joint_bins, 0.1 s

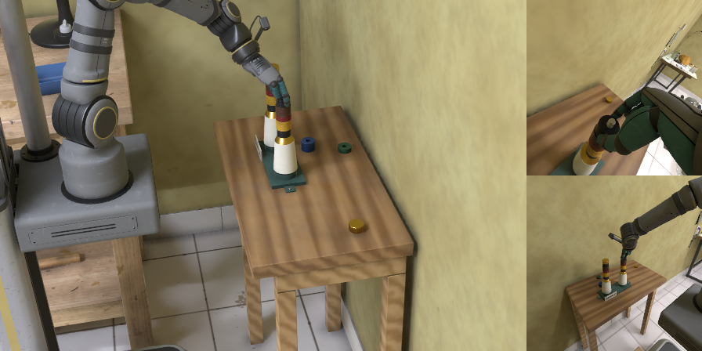R joints -46 13 -16 114 -48 55 141, 475 113 208, 36 11 -93, 28 -96 0, 14, tips 13 21 104, 13 57 105, 6 37 53. Torso joints 525. Base. Camera 172 -1542 1129, 13 82 -55, 98 -18 -5

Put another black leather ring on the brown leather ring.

128 128 128 128 128 128 128 0 128 122 129 127 134 130 128 128 128 128 128 128 128
